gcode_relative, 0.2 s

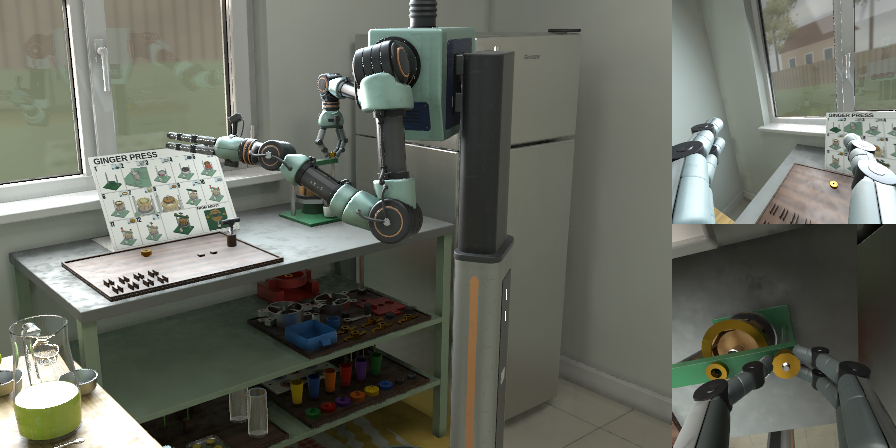R 555 -608 210, 0 0 -100, -61 -79 0, 19, tips 0 -18 144, 12 17 146, -12 19 146. L 549 249 373, 100 -2 8, -1 -98 -18, 126, tips 0 75 145, 12 -74 147, -12 -74 147. Base. Camera -478 1781 650, 38 -89 -26, -92 -39 -1

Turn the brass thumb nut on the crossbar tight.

T1 G91 G1 X0.3 Y-0.3 Z-1.0 A0.2 B-0.1 C4.3 S4.1
